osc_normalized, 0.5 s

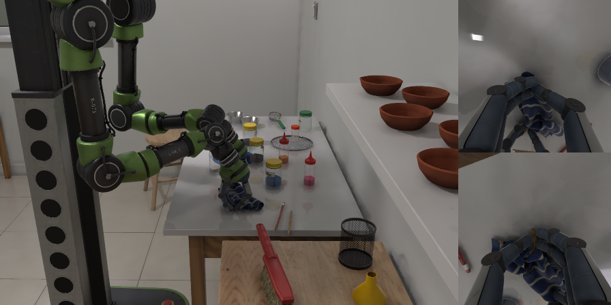R 424 -17 17, 0 0 -100, -99 13 0, 5, tips 0 -12 145, 12 10 146, -12 10 147. L 412 117 35, 0 0 -100, 99 15 0, 0, tips 0 3 141, 12 -2 143, -12 -8 145. Base. Camera 507 -1347 728, -7 93 -37, 100 7 -1

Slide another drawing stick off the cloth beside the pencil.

[-0.002, 0.005, -0.038, 0.000, 0.000, 0.000, 1.00, 0.000, 0.019, -0.003, 0.000, -0.011, 0.000, 0.000, -0.010, 0.000, 0.000, 0.000, 0.000, 0.000, 0.000, 0.000, 1.00, 0.000, 0.000, 0.000, 0.000, 0.000, 0.000, 0.000, 0.000, 0.000, 0.000, 0.000, 0.000]
